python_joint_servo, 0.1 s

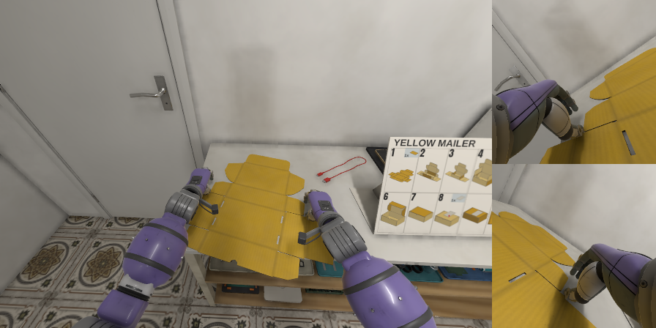R joints 31 23 -22 103 -10 -43 38, 559 -176 783, 43 1 -90, 90 0 43, 29, tips 17 27 124, 21 71 125, 4 71 125, -12 71 122. L joints 40 11 -13 85 -8 -31 24, 639 183 785, 51 0 -86, -86 -1 -51, 30, tips 15 -25 124, 21 -70 126, 4 -71 125, -13 -72 122. Torso joints 425. Base. Camera 171 6 1314, 75 6 -66, 8 -100 0
right.servo_j([0.537, 0.402, -0.379, 1.803, -0.175, -0.745, 0.664])
right.gripper.move(0.029)
right.move_thumb(0.017, 0.027, 0.124)
right.move_index(0.021, 0.071, 0.125)
right.move_middle(0.004, 0.071, 0.125)
right.move_ring(-0.012, 0.071, 0.122)
left.servo_j([0.699, 0.199, -0.224, 1.490, -0.139, -0.544, 0.419])
left.gripper.move(0.030)
left.move_thumb(0.015, -0.025, 0.124)
left.move_index(0.021, -0.070, 0.126)
left.move_middle(0.004, -0.071, 0.125)
left.move_ring(-0.013, -0.072, 0.122)
torso.move(0.425)
base.move(0.000, 0.000, 0.000)

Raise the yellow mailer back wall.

right.servo_j([0.514, 0.413, -0.374, 1.818, -0.178, -0.744, 0.666])
right.gripper.move(0.045)
right.move_thumb(0.013, 0.010, 0.125)
left.servo_j([0.612, 0.227, -0.226, 1.601, -0.154, -0.573, 0.444])
left.gripper.move(0.041)
left.move_thumb(0.014, -0.015, 0.125)
left.move_index(0.021, -0.071, 0.125)
left.move_ring(-0.013, -0.071, 0.122)
torso.move(0.424)
